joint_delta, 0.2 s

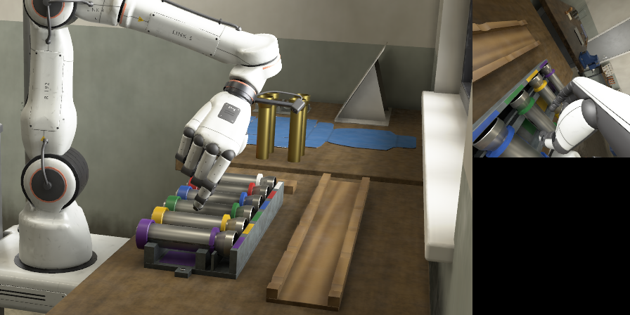R joints -12 -6 115 -68 118 57, 387 -32 76, -35 7 -94, 1 -100 -8, 33, tips 21 29 177, 21 105 178, 9 62 105, -14 57 94, -30 55 85. Torso joints 342. Camera 750 -1450 495, -20 95 -23, 97 22 5

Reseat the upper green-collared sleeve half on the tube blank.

R505503499507491502499t500501500i500499500m499501500r500500500l500500500
